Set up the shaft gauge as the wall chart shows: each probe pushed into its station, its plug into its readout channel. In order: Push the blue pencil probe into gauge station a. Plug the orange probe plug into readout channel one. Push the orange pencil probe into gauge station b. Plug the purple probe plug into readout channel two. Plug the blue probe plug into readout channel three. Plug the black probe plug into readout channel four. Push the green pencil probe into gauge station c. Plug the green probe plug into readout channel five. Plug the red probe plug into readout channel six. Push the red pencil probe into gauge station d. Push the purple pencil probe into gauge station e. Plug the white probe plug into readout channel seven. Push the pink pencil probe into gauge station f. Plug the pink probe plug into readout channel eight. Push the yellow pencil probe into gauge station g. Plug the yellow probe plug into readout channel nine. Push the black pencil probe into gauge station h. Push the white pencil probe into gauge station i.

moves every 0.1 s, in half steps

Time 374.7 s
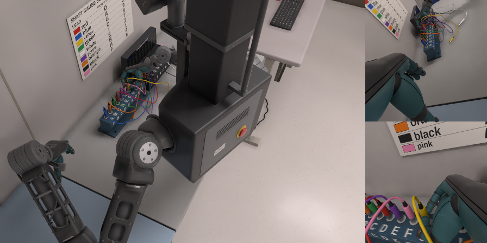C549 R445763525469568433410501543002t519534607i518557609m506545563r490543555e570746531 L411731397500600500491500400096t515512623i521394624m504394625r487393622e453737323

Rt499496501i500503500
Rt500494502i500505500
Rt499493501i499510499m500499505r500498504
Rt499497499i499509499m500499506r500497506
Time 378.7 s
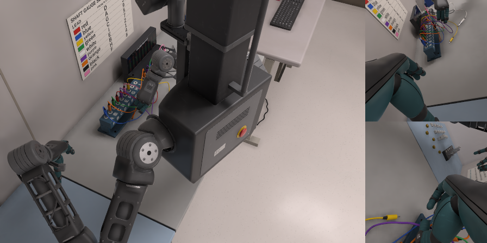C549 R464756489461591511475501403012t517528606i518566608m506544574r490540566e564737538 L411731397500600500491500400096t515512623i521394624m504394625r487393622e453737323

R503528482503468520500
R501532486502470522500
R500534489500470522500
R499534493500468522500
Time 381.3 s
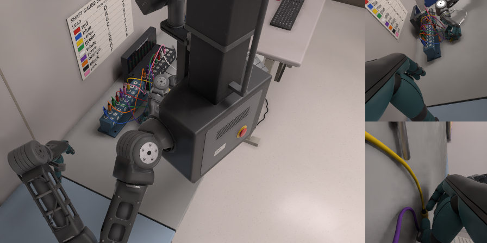C549 R461787485428561467542500409008t517530606i518563608m506543574r490540566e571749528 L411731397500600500491500400096t515512623i521394624m504394625r487393622e453737323

R500504500
Rt501500500
Rt501505500i500495500
hold
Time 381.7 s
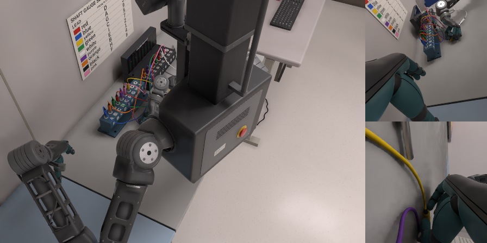C549 R461788485428561467542500409007t517531606i518562608m506543574r490540566e571749528 L411731397500600500491500400096t515512623i521394624m504394625r487393622e453737323

Ri501495500
Ri501495500
Rt501501499i501497499r500500499
Rt501508495i501491495m500500497r500500497
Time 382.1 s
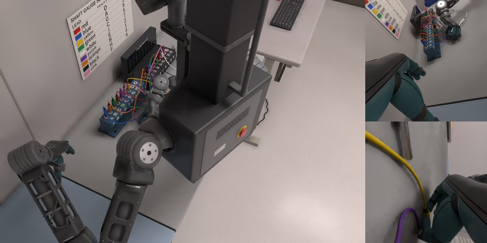C549 R461787485428561467542500409002t517533607i519558608m506543574r490540566e571749528 L411731397500600500491500400096t515512623i521394624m504394625r487393622e453737323

Rt502515492i503485491
Rt502516492i503485491m500500497r500500497
Ri503484491m500500497r500500497
Rt502516491m500500497r500500497
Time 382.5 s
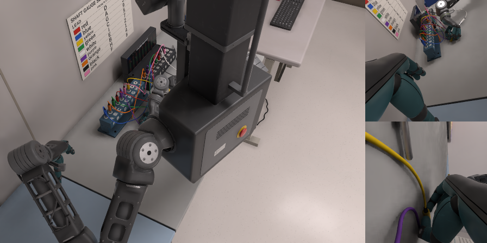C549 R461787485428561467542500409001t517534606i519558608m506543571r490540563e571749528 L411731397500600500491500400096t515512623i521394624m504394625r487393622e453737323

Ri503484490m500500497r500500497
R499502502t502516491m500500497r500501497
R498490499
R496472499m500500497r500501498
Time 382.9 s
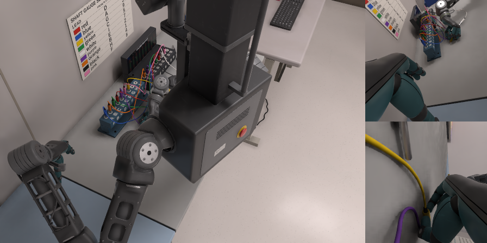C549 R461787485428562467542500409001t517535607i518558608m506544567r490541559e571749528 L411731397500600500491500400096t515512623i521394624m504394625r487393622e453737323

R496452505499502497500t502513493i503487492m500500497r500501498
R500440515497504497500t501508496i502491495m500500497r500501498
R510440528491512490500m500501498
R519442538483520483500r500501499
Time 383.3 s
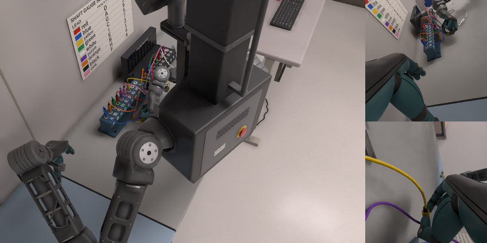C549 R462775488429563469537496407001t518534607i519558608m506544563r490542556e572746531 L411731397500600500491500400096t515512623i521394624m504394625r487393622e453737323

R523446544480524481500e537470521
R524446548480526481500m500501500e539468520
R524446548481526482500
R524448548480526481500
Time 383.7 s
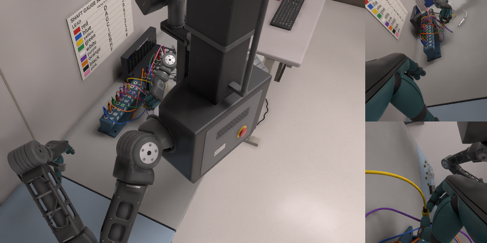C549 R467763499433569472517477404002t518534607i519558608m506545563r490543556e580739535 L411731397500600500491500400096t515512623i521394624m504394625r487393622e453738323

R523452550480524479500
R525458557480524479500
R525466562481526482500
R527474562481526482500
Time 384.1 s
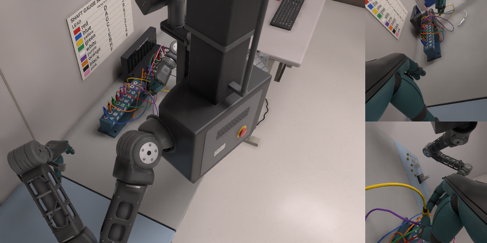C549 R473753511438574474494462408002t518534607i519558608m506545563r490543556e588732537 L411731397500600500491500400096t515512623i521394624m504394625r487393622e453738323

R528480565480526479500
R528486569480526479500e535464505
R528490569480524481500e533466504
R528494569481524482500
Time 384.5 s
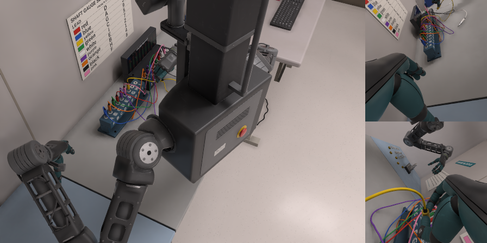C549 R480750526445579473470451418002t518534607i519558608m506545563r490543556e596725538 L411731397500600500491500400096t515512623i521394624m504394625r487393622e453737323

R528494569482526480500
R528494569480526479500
R528494569480526479500
R528494569482526480500
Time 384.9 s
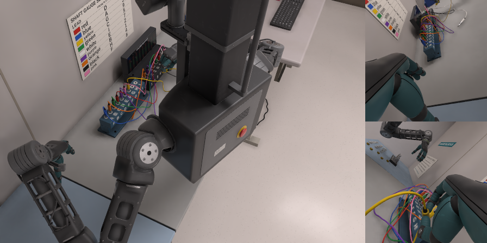C549 R485749539451582471451447431002t518534607i519558608m506545563r490543556e601720538 L411731397500600500491500400096t515512623i521394624m504394625r487393622e453738323

R528494569481526482500
R528494569481524482500e509474506
R528494571480524479500
R528492571480526479500
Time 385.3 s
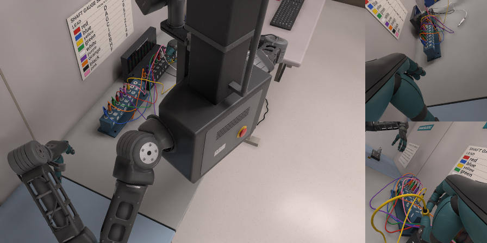C549 R493747557458585467429447453002t518534607i519558608m506545563r490543556e603715539 L411731397500600500491500400096t515512623i521394624m504394625r487393622e453737323

R526494569482526480500
R528496569482526480500
R528494571482526480500
R528494571482526480500
